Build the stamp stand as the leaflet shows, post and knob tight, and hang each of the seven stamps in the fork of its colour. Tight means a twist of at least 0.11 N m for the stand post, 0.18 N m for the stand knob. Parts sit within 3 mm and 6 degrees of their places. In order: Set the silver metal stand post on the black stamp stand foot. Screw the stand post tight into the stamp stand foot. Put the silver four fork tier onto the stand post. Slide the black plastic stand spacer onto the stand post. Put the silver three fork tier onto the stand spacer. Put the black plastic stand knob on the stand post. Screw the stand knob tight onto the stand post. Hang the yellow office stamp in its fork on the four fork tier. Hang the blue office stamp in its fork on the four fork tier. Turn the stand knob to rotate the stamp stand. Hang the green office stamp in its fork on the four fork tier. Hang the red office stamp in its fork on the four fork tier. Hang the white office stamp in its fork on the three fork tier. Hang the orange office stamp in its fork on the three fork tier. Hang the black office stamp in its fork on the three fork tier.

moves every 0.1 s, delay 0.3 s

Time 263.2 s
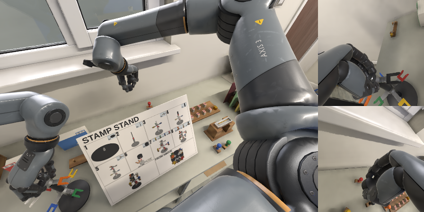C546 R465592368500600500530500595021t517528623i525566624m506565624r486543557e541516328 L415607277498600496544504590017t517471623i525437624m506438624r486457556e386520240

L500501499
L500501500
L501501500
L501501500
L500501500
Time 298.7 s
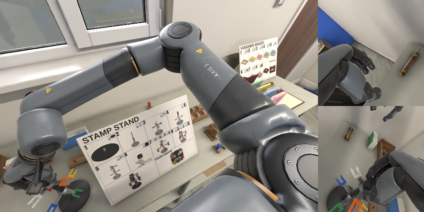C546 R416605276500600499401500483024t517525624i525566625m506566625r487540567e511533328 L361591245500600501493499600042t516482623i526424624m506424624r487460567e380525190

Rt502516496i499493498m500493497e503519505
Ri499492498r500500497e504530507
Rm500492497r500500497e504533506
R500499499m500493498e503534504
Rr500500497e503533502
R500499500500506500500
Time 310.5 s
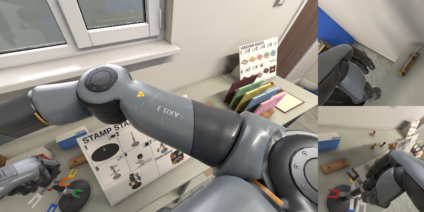C546 R415605277500600501558500581033t517521623i526570625m506571625r487542557e476542296 L361591245500600501493499600042t516482623i526424624m506424624r487460567e380525190

R501501500499500500500i500498500r500499504
R501501499499498500500i500498500e502494501
R501501499499489500500e502483501
R501500500500479500500e505473502
R501499500500468500500e510466505
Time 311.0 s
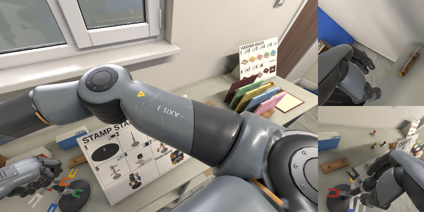C546 R415605277500600500558500582043t517517623i526576625m506576625r487540566e476542296 L361591245500600501493499600042t516482623i526424624m506424624r487460567e380525190

R501499500500460500500
R501499500500456500500
R501499500500456500500
R500499500499456501500
R500500500499456501500
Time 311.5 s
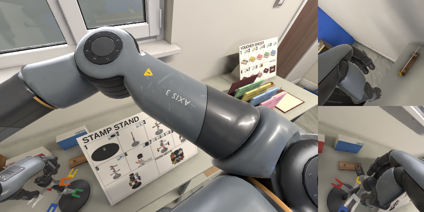C546 R415605277500600500506500600042t517517623i526576625m506576625r487540566e480529299 L361590245500600501493499600042t516482623i526424624m506424624r487460567e380525190

R501500500500456500500
R501499500500456500500e530504530
R501500500499456501500
R501500501499456501500
R500500501499457500500
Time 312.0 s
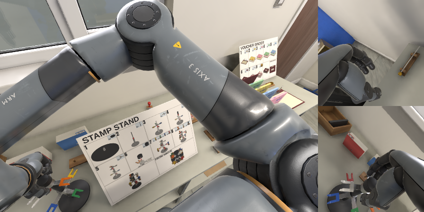C546 R415605276501600500429500570042t517517623i526576625m506576625r487540566e493522312 L361590245500600501493499600042t516482623i526424624m506424624r487460567e380525190

R500500501499459500500
R499500501499467501500
R499500502499476501500
R499500501499487500500
hold
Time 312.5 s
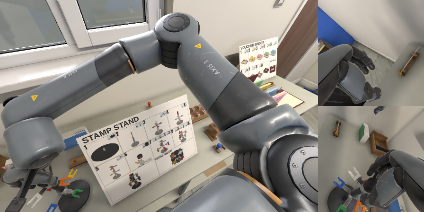C546 R416605276500600500400500497042t517517623i526576625m506576625r487540566e508529325 L360590245500600501493499600042t516482623i526424624m506424624r487460567e380525190

R500500500
hold
Rt500502501i500497500m500497500
Rt500504501i500495500m500494500
Rt500505500i500495500
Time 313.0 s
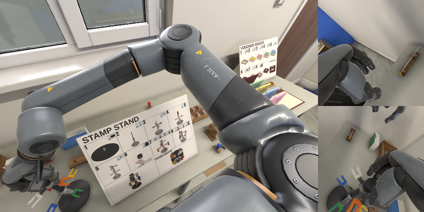C546 R416605276500600499402500480042t517517623i526576625m506576625r487540566e511534328 L361590245500600501493499600042t516482623i526424624m506424624r487460567e380525190

Rt500506500i500495500m500494500
Rt500506500i500495500m500494500
Ri500495500m500494500
Rt500505500i499495500m500494500
Rt500500499i499495500m500499500
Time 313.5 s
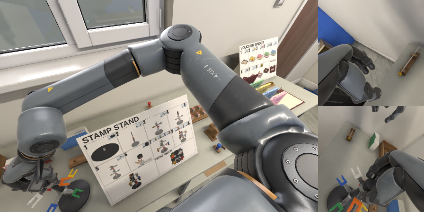C546 R416605276500600499402500480030t517523624i526570625m506569625r487540566e511535328 L361590245500600501493499600042t516482623i526424624m506424624r487460567e380525190

Rt500502499i500499500m500498499
Rt501508498i500497499m500496498r500500499
Rt501514497i500495498m500493497r500500497
R501501500500505500500
R500501499500512500500r500500497
R500501499500520500500t501511498r500500497
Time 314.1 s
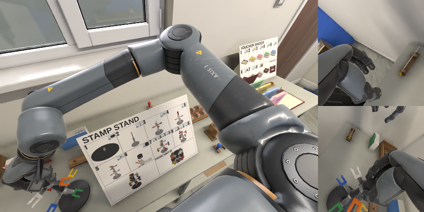C546 R416605276500600499402500480023t517526623i525565625m506565625r487540566e511535328 L361590245500600501493499600042t516482623i526424624m506424624r487460567e380525190

R500501499500525499500
R500501499500527499500t502512497i500495499r500500497
R500501500501528500500t502514497i500494499m500493498r500500497
R500501499501528500500t503515496i499493498m500492497
R500501499500528499500t503516496r500501498
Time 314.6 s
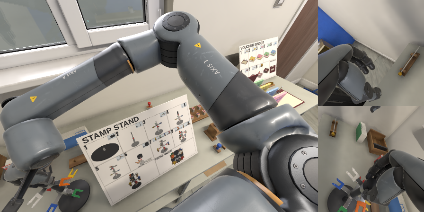C546 R415605276500600499401500513022t516526624i525565624m506565625r487540561e508528325 L360590245500600501493499600042t516482623i526424624m506424624r487460567e380525190

R500501499500528499500m500491497r500501498
R501501499501528499500
R501501499501527499500
R501501499500527500500i499492498r500501499
R501501499500528500500
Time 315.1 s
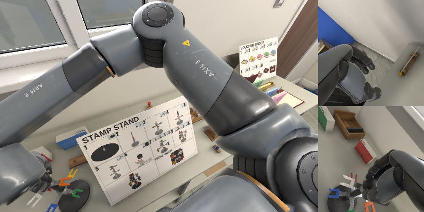C546 R415605276500600499421501561021t517527623i525565624m506565625r487541558e499523317 L361590245500600501493499600042t516482623i526424624m506424624r487460567e380525189

R500501499500528499500
R500501499500527499500
R500501499500527499500
R501501499500528499500
R501501499500528499500
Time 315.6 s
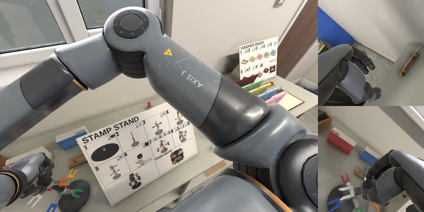C546 R415605277499600499463501593021t517527623i525565625m506565625r486542556e489524308 L361590245500600501493499600042t516482623i526424624m506424624r487460567e380525190

R500501498500527499500
R500501498500527499500
R501501499499527500500e489516490
R501501499499527500500e491523494
R500501498500522499500e494524496
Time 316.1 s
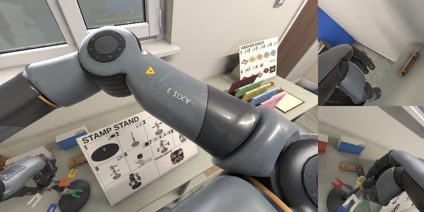C546 R415605277500600500514500599021t517528623i525565625m506565625r486542556e481529300 L361590245500600501493499600042t516482623i526424624m506424624r487460567e380525189

R500501498500515499500e495520497
R501501498499508500500
hold
hold
Rt501514496m500492497r500501500
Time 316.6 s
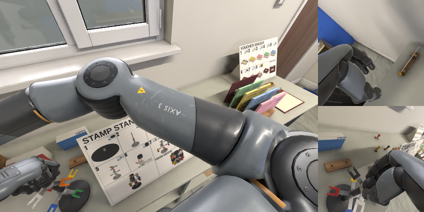C546 R415606277500600500551500586021t517528623i525565625m506565625r486542556e476540296 L361591245500600501493499600042t516482623i526424624m506424624r487460567e380525189

R500500500500500500500
hold
hold
hold
R500500500500500500500
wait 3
Rt500514496
Rt500507499i500496499m500496499
Rt501500500i500501500m500501500
Rt500499500
Rt500499500i500502500m500502500
Rt500498500i500502500m500502500
Rt500497500i500503500m500503500
Rt500491500i501509500m500510500r500498504
Rt500493500i501508500r500499505
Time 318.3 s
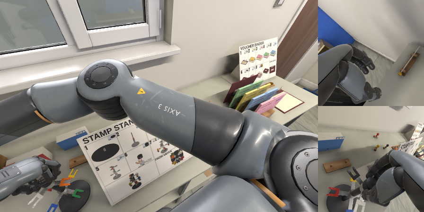C546 R415606277500600500553500585026t517525624i525568625m506567625r486543556e476540297 L361591245500600501493499600042t516482623i526424624m506424624r487460567e380525190

Ri500505500m500506500r500499505
Rr500499505
Rr500499505
Rr500499504
hold
R500499499e500504501
